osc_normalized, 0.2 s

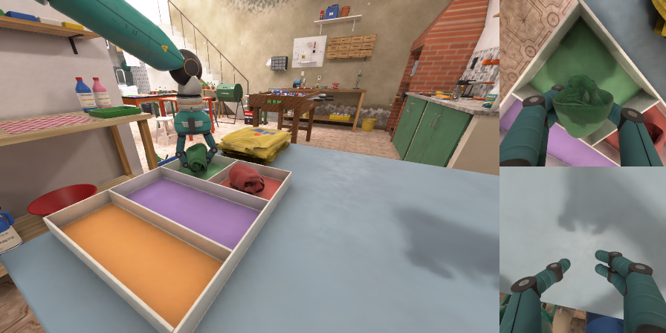R 435 -160 123, -1 0 -100, 35 -94 0, 36, tips 0 -27 145, 12 26 147, -12 26 146. L 518 386 35, 0 0 -100, 66 -75 0, 15, tips 0 17 146, 12 -16 147, -12 -15 147. Base. Head 29 26. Camera 189 44 247, 79 43 -44, 48 -88 0

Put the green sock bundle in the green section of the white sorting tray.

[0.000, 0.000, 0.000, 0.000, 0.000, 0.000, 0.44, 0.000, 0.000, 0.000, 0.000, 0.000, 0.000, 0.000, 0.000, 0.000, 0.007, -0.007, -0.029, 0.000, 0.000, 0.000, 0.81, 0.000, 0.000, 0.000, 0.000, 0.000, 0.000, 0.000, 0.000, 0.000, 0.000, 0.000, 0.000, 0.000, 0.000]
